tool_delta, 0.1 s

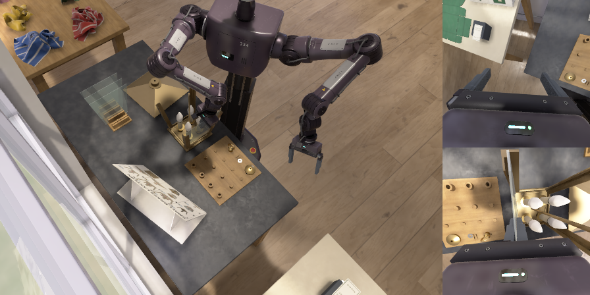R 5 1520 944, -24 97 1, -64 -16 75, 3. L 429 1328 647, 7 88 -46, -76 35 55, 110. Base. Camera 1725, 6 88 48, 100 -7 0

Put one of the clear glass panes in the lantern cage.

R500499501500500500497 L500500500 B500500500
